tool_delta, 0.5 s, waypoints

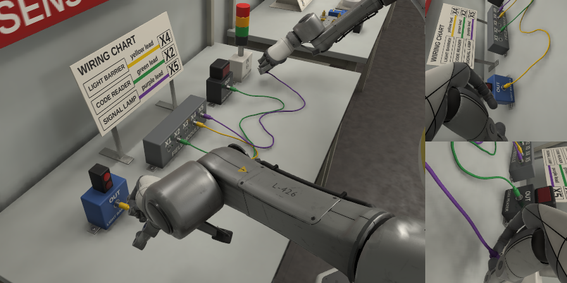R 199 690 1301, -40 82 41, -71 0 -70, 0, tips 18 39 122, 19 64 123, 7 47 73, -11 44 65. L -131 539 425, -49 87 -3, 5 0 -100, 12, tips 16 -31 122, 18 -71 124, 7 -47 80, -11 -44 71. Camera 731, 0 62 78, 100 0 0

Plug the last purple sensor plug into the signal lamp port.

R478514503489507484499t500511496i502490495m500501495r500502495 L500500501500500500499t500500500i500500500m500501500r500500500
